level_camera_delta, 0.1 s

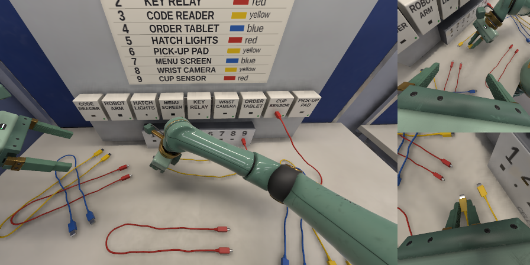R -148 453 304, -48 87 15, 29 0 96, 16. L -334 287 237, 55 77 32, 50 0 -87, 110. Base. Head -3 44. Camera 502, 0 70 72, 100 0 0

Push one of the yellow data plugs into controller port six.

R516496497500515500484 L500500500 B500500500
